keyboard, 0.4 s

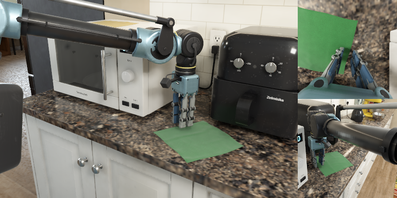R 113 405 868, -1 100 0, -44 0 90, 30. Camera 434, 0 36 93, 100 0 0

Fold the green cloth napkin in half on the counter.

> f10
